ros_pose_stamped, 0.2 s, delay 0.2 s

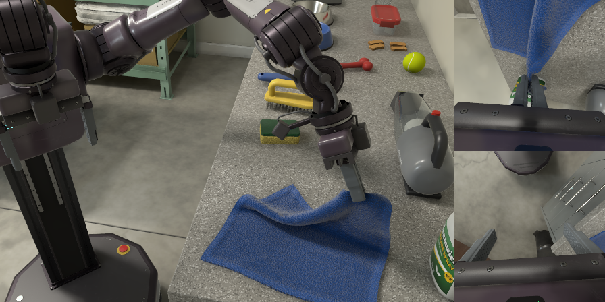R 375 13 1111, 0 0 -100, 0 100 0, 110. L 675 417 1040, 52 11 -85, -56 79 -24, 4. Camera 977 -53 1527, -65 44 -62, 55 83 1
right_pose: {position: {x: 0.3755, y: 0.0132, z: 1.1110}, orientation: {x: 0.000, y: -1.000, z: 0.001, w: 0.001}}
right_gripper: {position: 0.1100}
left_pose: {position: {x: 0.6750, y: 0.4170, z: 1.0399}, orientation: {x: -0.321, y: 0.907, z: -0.035, w: 0.272}}
left_gripper: {position: 0.0045}

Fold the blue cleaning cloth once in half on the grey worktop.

right_pose: {position: {x: 0.3754, y: 0.0135, z: 1.1111}, orientation: {x: 0.000, y: -1.000, z: 0.000, w: 0.000}}
left_pose: {position: {x: 0.7258, y: 0.3692, z: 0.9917}, orientation: {x: -0.319, y: 0.896, z: -0.059, w: 0.301}}
left_gripper: {position: 0.0000}
